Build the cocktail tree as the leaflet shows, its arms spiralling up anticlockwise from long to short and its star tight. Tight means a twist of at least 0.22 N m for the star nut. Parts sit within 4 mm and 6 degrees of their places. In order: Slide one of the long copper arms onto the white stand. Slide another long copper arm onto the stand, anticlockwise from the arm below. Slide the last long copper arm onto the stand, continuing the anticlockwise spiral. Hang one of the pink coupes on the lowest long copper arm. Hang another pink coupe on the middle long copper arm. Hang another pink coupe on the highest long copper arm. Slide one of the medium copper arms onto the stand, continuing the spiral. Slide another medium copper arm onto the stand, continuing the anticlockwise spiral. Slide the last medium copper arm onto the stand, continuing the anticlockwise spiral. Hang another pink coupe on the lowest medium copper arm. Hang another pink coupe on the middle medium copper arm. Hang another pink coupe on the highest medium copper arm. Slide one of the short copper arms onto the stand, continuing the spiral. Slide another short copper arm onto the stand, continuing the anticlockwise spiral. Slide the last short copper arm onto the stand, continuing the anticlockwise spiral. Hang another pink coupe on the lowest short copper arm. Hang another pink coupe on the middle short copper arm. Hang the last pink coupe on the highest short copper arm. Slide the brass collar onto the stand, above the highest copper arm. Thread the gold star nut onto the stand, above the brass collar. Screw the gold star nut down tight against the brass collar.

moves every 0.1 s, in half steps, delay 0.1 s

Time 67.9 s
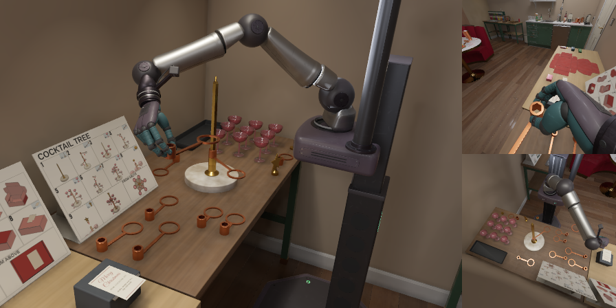C524 R469607496553582479463500407023t516526624i524564625m506564625r490543556l478541551e524535569

R529432594502528499500
R527432596500528498500e575424546
R526432598500528500500
R528434600500528500500
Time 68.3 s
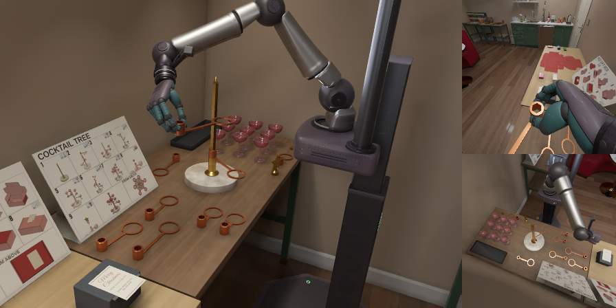C524 R473596512549582470448500415023t516526624i524564625m506564625r490543556l478541551e538522578

R530436599502528500500t503531488m500485494
R530440601502528499500
R525442602500526498500
R523446605500526498500
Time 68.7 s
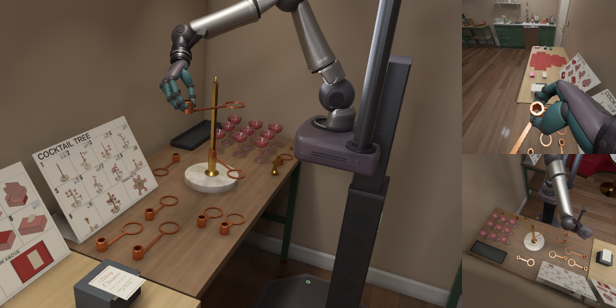C524 R477587527544582464436500423023t515526624i524564625m507564625r490543556l478541551e549514582

R524450607500526498500
R528454608500526498500
R529458611501526496500
R525464612503526497500
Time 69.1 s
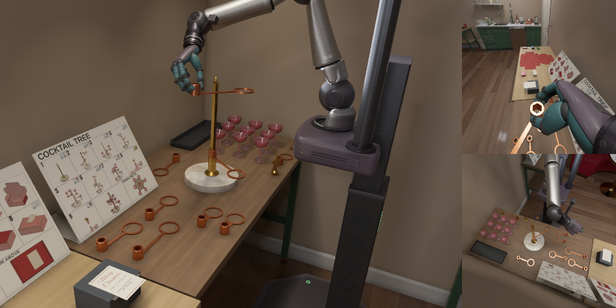C524 R480579544538582457425500434023t515526624i524564625m507564625r490543556l478541551e561508585

R524472614503524497500
R522478613502524499500
R522484615500522498500
R520490615500522498500
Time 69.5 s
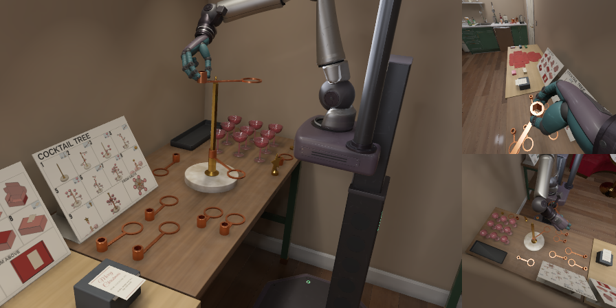C524 R484574566531582452415502448023t515526624i524564625m507564625r490543556l478541551e571505586

R520494617501520496500
R519498618501520496500
R519500618501520496500
R519502618501520496500
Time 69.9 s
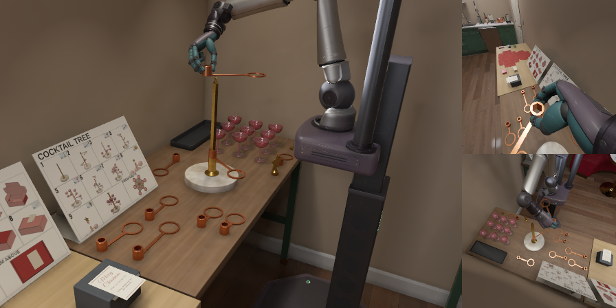C524 R487574586527582449409503458023t515526624i524563625m507564625r490543556l478541551e572505590

R518500614501520496500
R518502608501518496500
R519506596500514498500
R520512582500510498500
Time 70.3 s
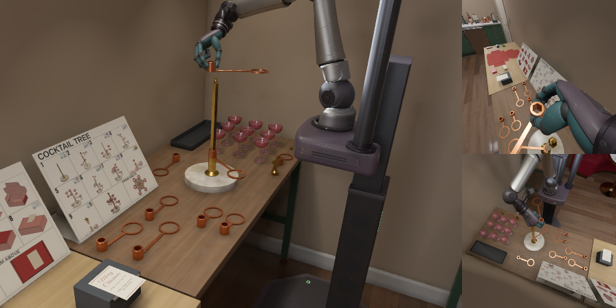C524 R489574602523581446405505468023t515526624i524563625m507564625r490543556l478541551e572506593

R521516563
R521516549
R516512533
R511508521
